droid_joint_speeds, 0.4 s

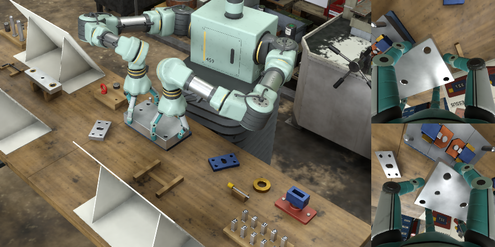R joints 100 32 -86 111 -119 118 139, 445 -118 143, 0 0 -100, 15 99 0, 86, tips 0 -28 144, 59 18 148, -60 19 148. L joints 91 18 -73 100 -138 137 112, 468 45 141, 0 1 -100, 15 99 1, 90, tips 0 32 145, 56 -20 147, -63 -24 148. Torso joints 323. Camera 1532 830 1243, -64 -44 -63, -57 82 1

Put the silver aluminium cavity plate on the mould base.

[-0.04, 0.18, 0.05, 0.31, 0.01, 0.00, 0.13, 0.50, 0.000, 0.000, 0.000, 0.000, 0.000, 0.000, 0.000, 0.000, 0.000, 0.00, -0.09, -0.02, 0.19, 0.10, -0.07, 0.33, 0.47, 0.000, 0.000, 0.000, 0.000, 0.000, 0.000, 0.000, 0.000, 0.000, 0.010]
